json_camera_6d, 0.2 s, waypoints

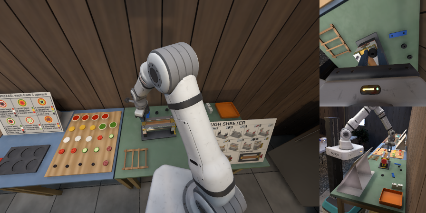R -108 76 799, 0 65 76, 22 -74 63, 26. Base. Camera 810, 0 -65 -76
{"arm": {"position": [-0.108, 0.076, 0.799], "rotation": [-0.976, -0.167, 0.141, 0.219, -0.742, 0.634], "gripper": 0.026}, "base": [0.000, 0.000, 0.000]}

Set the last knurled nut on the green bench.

{"arm": {"position": [-0.108, 0.076, 0.799], "rotation": [-0.943, 0.252, -0.216, -0.332, -0.717, 0.613], "gripper": 0.000}, "base": [0.001, 0.000, 0.000]}
